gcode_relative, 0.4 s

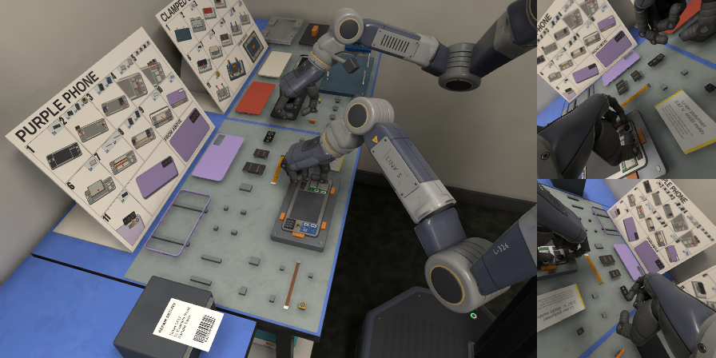R 531 -227 68, 0 0 -100, 84 55 0, 9, tips 17 30 107, 18 65 108, 7 43 74, -10 40 66, -21 39 60. L 470 -65 19, 0 0 -100, -100 -1 0, 12, tips 18 -27 105, 19 -65 108, 6 -45 64, -10 -42 58, -22 -41 52. Base. Camera 346 537 636, 23 -67 -71, -95 -30 -3

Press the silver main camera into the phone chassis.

T1 G91 G1 X0.0 Y0.0 Z0.0 A0.0 B0.0 C0.0 S9.6
T2 G91 G1 X-0.2 Y0.2 Z8.1 A0.0 B0.0 C0.0 S13.0
T2 M100 (thumb) -0.2 -2.1 -0.1
T2 M100 (index) -1.0 -1.5 -0.1
T2 M100 (middle) 0.0 1.0 5.1
T2 M100 (ring) 0.2 1.5 2.7
T2 M100 (little) -0.3 1.0 2.1
